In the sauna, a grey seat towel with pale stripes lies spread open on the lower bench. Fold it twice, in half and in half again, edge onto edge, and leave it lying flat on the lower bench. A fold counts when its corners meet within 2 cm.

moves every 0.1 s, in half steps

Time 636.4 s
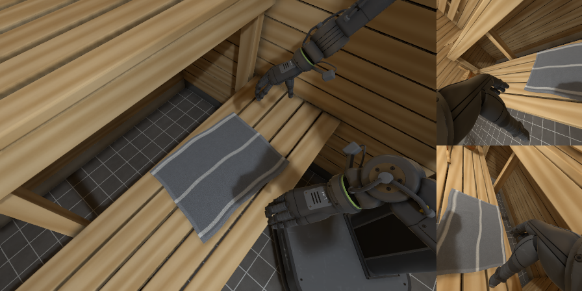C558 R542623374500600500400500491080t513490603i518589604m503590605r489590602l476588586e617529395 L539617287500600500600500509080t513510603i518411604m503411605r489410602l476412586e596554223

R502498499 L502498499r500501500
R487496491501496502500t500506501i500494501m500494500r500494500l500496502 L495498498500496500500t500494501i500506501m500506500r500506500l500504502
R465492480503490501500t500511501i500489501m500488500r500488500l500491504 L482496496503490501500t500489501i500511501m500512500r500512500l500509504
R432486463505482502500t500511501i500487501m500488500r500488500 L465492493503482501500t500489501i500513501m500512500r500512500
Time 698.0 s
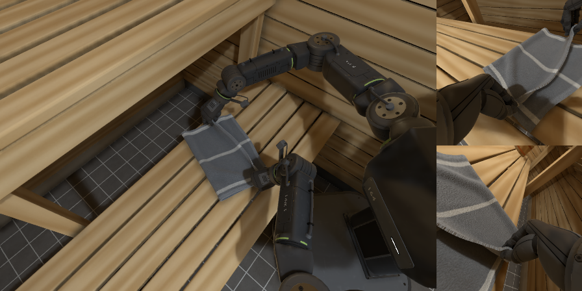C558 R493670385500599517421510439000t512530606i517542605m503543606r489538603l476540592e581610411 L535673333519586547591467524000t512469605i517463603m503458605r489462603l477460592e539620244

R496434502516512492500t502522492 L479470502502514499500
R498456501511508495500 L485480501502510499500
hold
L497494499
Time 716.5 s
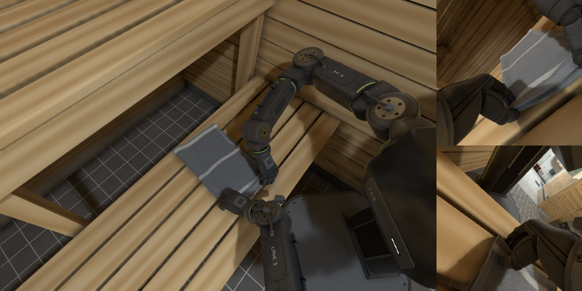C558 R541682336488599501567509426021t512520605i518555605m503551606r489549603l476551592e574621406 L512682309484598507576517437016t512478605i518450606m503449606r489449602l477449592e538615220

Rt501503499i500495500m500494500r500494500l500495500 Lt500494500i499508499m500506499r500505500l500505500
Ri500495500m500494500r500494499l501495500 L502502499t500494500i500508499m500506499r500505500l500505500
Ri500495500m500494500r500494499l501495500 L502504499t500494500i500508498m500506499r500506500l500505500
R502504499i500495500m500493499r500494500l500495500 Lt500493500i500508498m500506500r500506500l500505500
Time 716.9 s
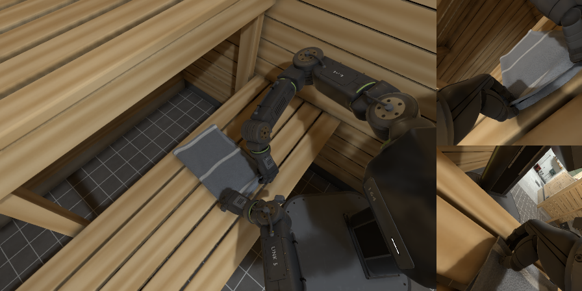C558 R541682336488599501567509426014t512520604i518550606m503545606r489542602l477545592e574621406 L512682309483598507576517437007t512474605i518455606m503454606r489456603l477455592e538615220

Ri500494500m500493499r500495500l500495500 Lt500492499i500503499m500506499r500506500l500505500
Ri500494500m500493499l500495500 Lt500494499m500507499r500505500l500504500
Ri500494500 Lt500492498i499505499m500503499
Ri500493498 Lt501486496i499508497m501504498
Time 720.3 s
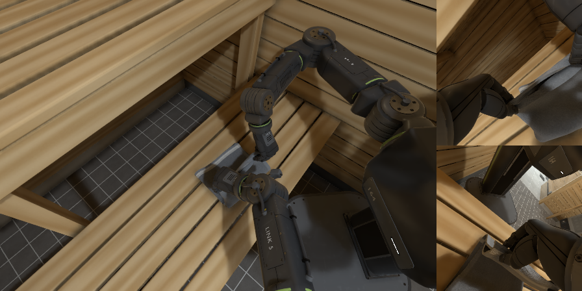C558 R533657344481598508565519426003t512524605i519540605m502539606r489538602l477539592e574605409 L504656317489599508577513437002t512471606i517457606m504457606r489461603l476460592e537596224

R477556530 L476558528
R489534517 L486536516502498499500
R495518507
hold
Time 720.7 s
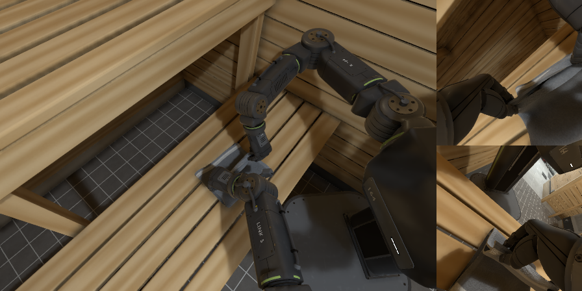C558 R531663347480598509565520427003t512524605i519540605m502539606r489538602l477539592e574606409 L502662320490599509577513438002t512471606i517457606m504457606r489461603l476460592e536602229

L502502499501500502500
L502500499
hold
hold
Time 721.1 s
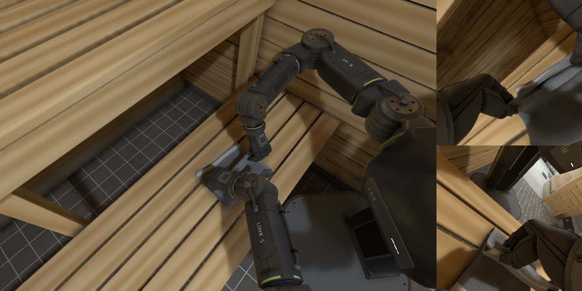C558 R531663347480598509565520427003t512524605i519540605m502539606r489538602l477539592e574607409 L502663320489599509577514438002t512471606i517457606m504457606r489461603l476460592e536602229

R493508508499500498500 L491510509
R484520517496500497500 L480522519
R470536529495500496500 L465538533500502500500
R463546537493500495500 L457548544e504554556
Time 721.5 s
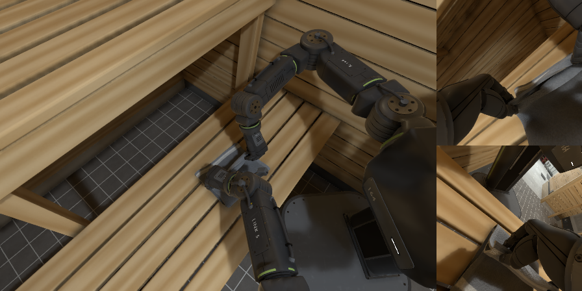C558 R528667349482598507565518426003t512524605i519540605m502539606r489538602l477539592e574607409 L498666323489599509577514437002t512471606i517457606m504457606r489461603l476460592e536605232

R457552544492502493500 L449552551e510578564
R454550546492502493500 L447554554500502500500e518590570
R457544544493502495500 L451548550501502502500e521582568
R463536537495500494500 L458540542501502502500e523568562
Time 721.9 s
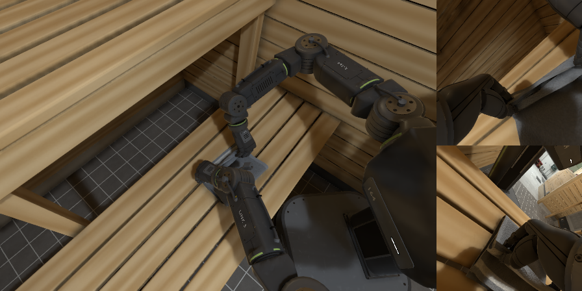C558 R521674356486599503565512425003t512524605i519541605m502539606r489538602l477539592e571610407 L490674331490599509576513436002t512471606i517457606m504457606r489461603l476460592e538616242

R473526530495500496500 L467530532501502502500e522550552
R480518522 L476520523e517536543
R487510514 L485512514e513524529
hold
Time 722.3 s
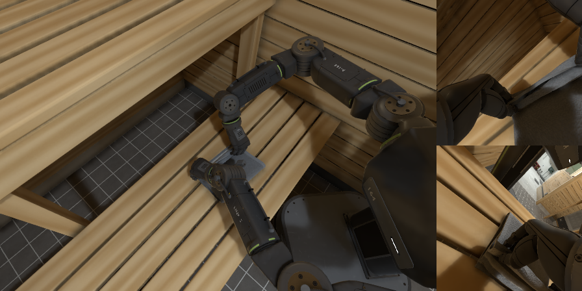C558 R518678360488599501566509425003t512524605i519541605m502539606r489538602l477539592e569611406 L486678335490599509575513435002t512471606i517457606m504457606r489461603l476460592e541622249

hold
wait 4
L502500499
L500500500
hold
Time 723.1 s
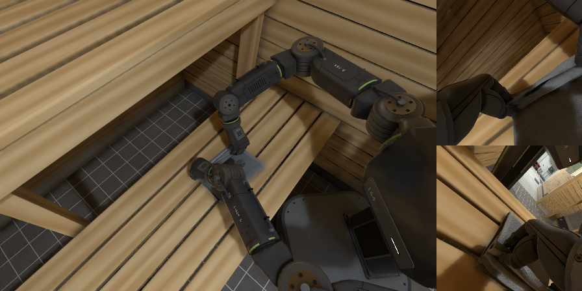C558 R518678360488599501566509425003t512524605i519541605m502539606r489538602l477539592e569611406 L486678335489599509575514436002t512471606i517457606m504457606r489461603l476460592e541623250

hold
hold
R502500499l500501500
Rt501512497i498498499m501501499r500505501l498505501 Lt501486495i500505498m500501498r500495500l499496501
Rt501502499i499510501m500510501r499515502l498512501 Lt501499498i500494500m499491500r499489501l498489501
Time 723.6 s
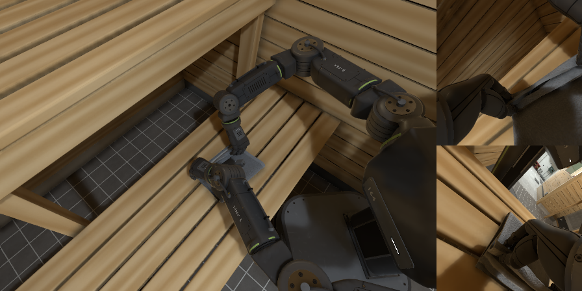C558 R518678360488599501566509425004t512524605i518542605m503541606r489541603l476542592e569611406 L486678336489599509575514436002t512471605i518456606m504456606r489459603l476458592e541623250

Rt500495500i500517501m500516500r500519501l500520500 Lt500508499i500487500m500488500r500483500l500481500
Rt501493500i499517500m501517499r500516499 Lt500511499i500486499m500486499r500487500
Rt500492500i499514499m501514499r501510499 Lt500512500i500487498r501493499l501491499
Rt500496500i499506499m501507499r501505499l501505499 Lt500509499i500494499m500495499r501494499l501495499
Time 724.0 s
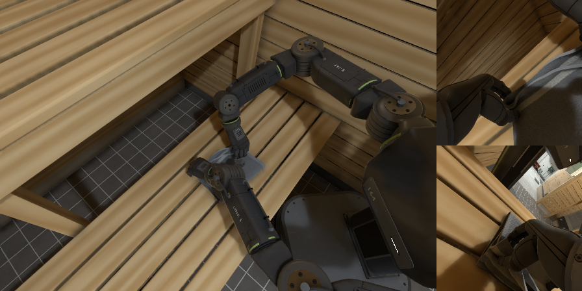C558 R518678360488599501565509425029t513518605i517560605m503559605r489559603l476560592e569611406 L486678336489599509575514436027t513480604i518441605m503441605r489445602l476441592e541623250

Rt500499500 Lt500506500i500499500
Rt500501500
Rl500501500 Lt500495500i500499500r500502500l501503500
Lt501488499i500502500m500502500
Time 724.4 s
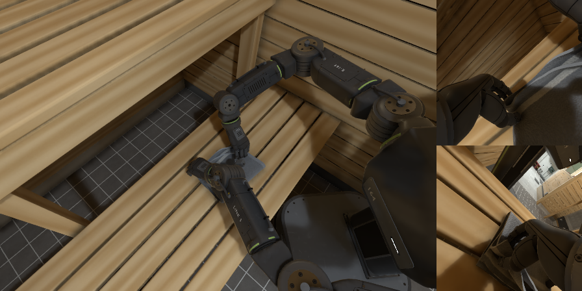C558 R518678360488599501565509425029t513518604i517561605m504560605r490561602l477562591e569611406 L486678336489599509575514436030t513483604i518441605m503441605r490441602l477439591e541623250

Lt501483497i500504499m500503499
Lt501485497i500506499m500503499
Lt500492498m500503499r500502500l500502500
R502496499 L502496499t500500501i500501500m500502500r500503500l500503500
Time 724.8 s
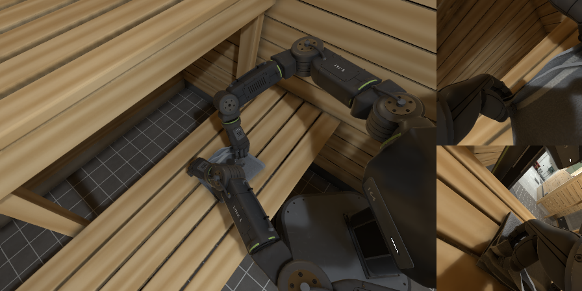C558 R518678360488599501565509425029t513518604i517561605m504560605r490561602l477562591e569611406 L486678336489599509575514436009t513467601i518445604m503444604r490445602l477443592e541623250

R502480499 L502482499t500504502i500499501m500501501
R502462499 L502462499t500505502i500498501r500503500l500503500e498498496
R500440500e503472505 L502440499r500503500e495490491
R500430500e500460504 L502430499m500501500l500502500
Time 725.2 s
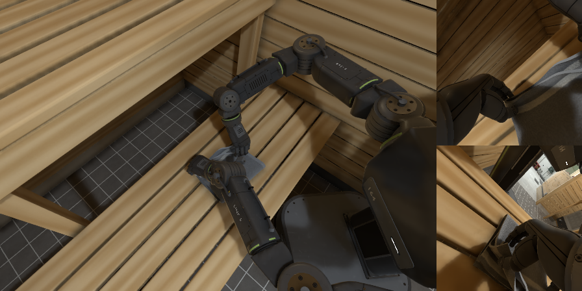C558 R518674360487599501566509425029t513518604i517561605m504560605r490561602l477562591e569610406 L486674336489599509575514436014t513471603i518444605m503445605r490448602l477446592e541623249

R502442499e500458504 L502442499t499502500
Re498472501 Ll500501500
Lt499508501i500498500m500496500r500493500l500492500
Ll500492500
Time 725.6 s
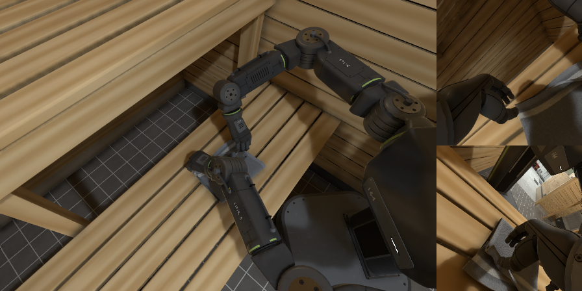C558 R518667360487599501565509425029t513518604i517561605m504560605r490561602l477562591e570605407 L486667336489599509575514436020t512476604i518443605m503444605r490446602l477444592e540620248

Li500498500r500493500
hold
R501498497t500497500i500503500m500503500r500503500l500503500 L503500496
R505500493505504502500t500491500i500509500m500509500r500509500l500509500 L507506492497500495500
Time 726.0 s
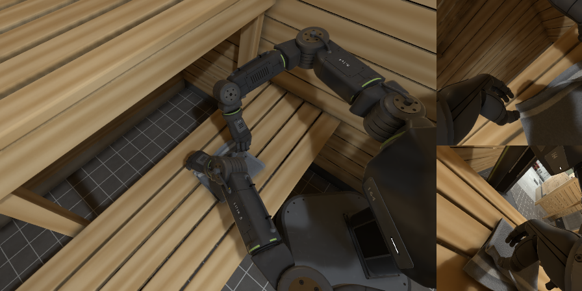C558 R518667360488599501565509425032t513517604i517562605m504562605r490562602l476564591e570604407 L486667336489599509575514436025t512480605i518441605m503442605r490441602l477439592e540620248

R510502488510506506500t500486500i500514500m500514500r500514500l500513500 L512516487494498492500
R513512486516508510500t500486500i500513500m500513500r500513500l500512499 L513526486489498488500
R513522486517508511500t500491500 L511532490488496486500
R510532488520508512500 L506538495488496486500
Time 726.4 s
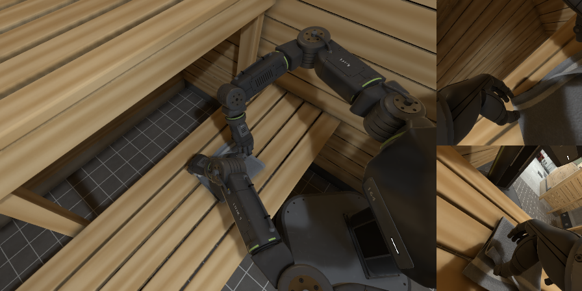C558 R519669358483598510562518423060t513503605i517576605m504576605r490576602l476577591e571604407 L488671334496600504577506436025t512480605i518441605m503442605r490441602l477439592e540621249

R507538492518508513500 L501540502488496486500
R504538495517508511500 L495540507488496486500
R501536502514506511500 L490538512489498488500
R497528508510504506500 L489532514494498492500
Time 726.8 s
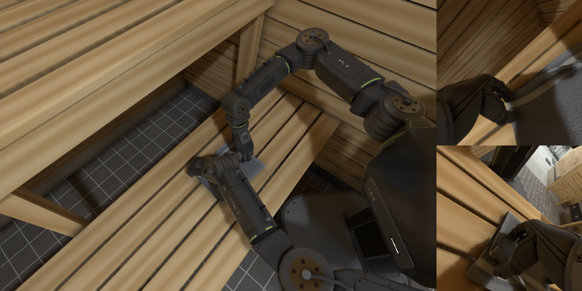C558 R520674358479596518558527423061t512502605i517576605m504576605r490576602l476578591e570605407 L487677335503600498578497437025t512480605i518441605m503442605r490441602l477439592e543622256

R493520513 L488524513
R489510522503502501500 L491516509
R481504530
R477502534 Lt501500500m500499501
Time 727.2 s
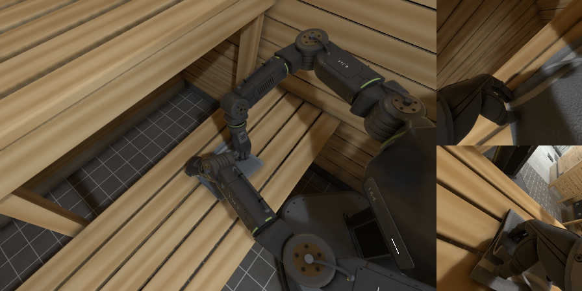C558 R517677362478595521556530423062t512502605i517577605m504577605r490576602l476578591e570606407 L485680336504600497578495438025t512480605i518443605m504443604r490441602l477439592e545623263

R474500538 Lt501500500i500498501m500498501
R475500540
R475500540i501499501 Li500497501m500497502
R477500539 L502502499m500496502
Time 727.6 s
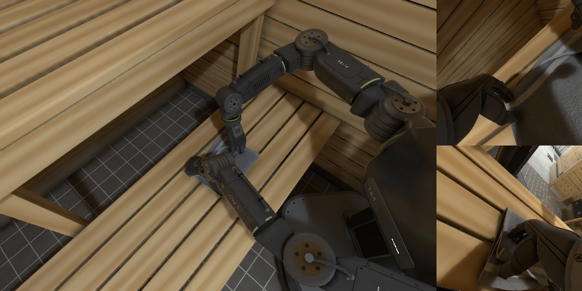C558 R513677368478595521556530423062t512502605i517577605m504577605r490577602l476578591e570606407 L485680336504600497578495438024t513480605i518443605m504443605r490441602l477439592e545623263

R479502538 Li500496501
R482502534m499499501
R482504531 Lm500496501
R487504527 Lt499501500i500496500
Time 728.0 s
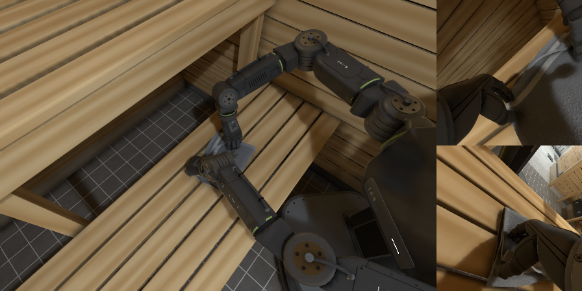C558 R510677373478595521556530423062t512502605i518577606m503578606r490577602l476578591e569606406 L485680337504600497578495438024t514479605i517442606m504442605r490441602l477439592e546623263

R490506521m500498500 Lt498501500m499496501
R494504514i501499500 Lm499496501
R497504508 Lt497502500m500495501
Rm501498500 Lt496502500
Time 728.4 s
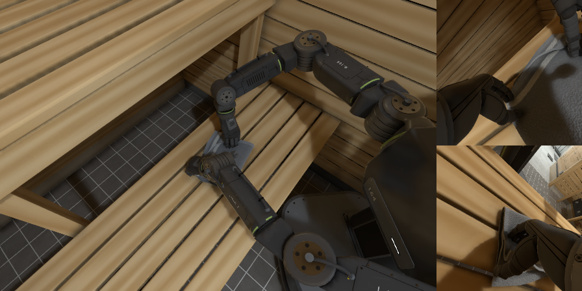C558 R509678375478595520556530423062t512502605i517577606m502577606r490577602l476578591e569607406 L485680337504600497578495438025t515479604i517441605m503441605r490441602l477439592e546623264

Ri501498500 Lt496503500
Lt495503500
Rm501498500
Ri501498500 Lt495503500i501497501
Lt495504500
hold
Rm501498500
Li500498500
hold
R503496501
R503486501
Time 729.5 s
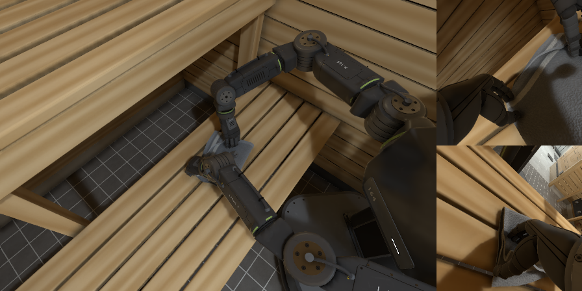C558 R509677375478595521556530423061t512502605i517576605m504576605r490577602l476578591e569607406 L485680337504600497578495438026t512480604i518441605m503441605r490441602l477439592e546623264

R497482504i502499500 Lt497504501
R487482509
R473488514
R463492516m500501500
